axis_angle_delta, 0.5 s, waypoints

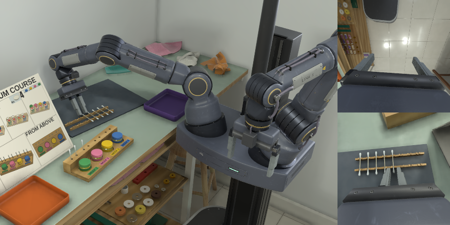R 271 -614 32, 6 60 -80, 99 -11 0, 17. L 396 203 264, 0 0 -100, 0 100 0, 110. Base. Camera 1292 570 977, -69 -50 -52, -61 79 5

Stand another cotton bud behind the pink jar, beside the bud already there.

right position: -0.1 0.0 -1.0; rotation: -0.90 -0.44 0.03 0.1
left position: 0.0 0.0 0.0
base: 0.0 0.0 0.0
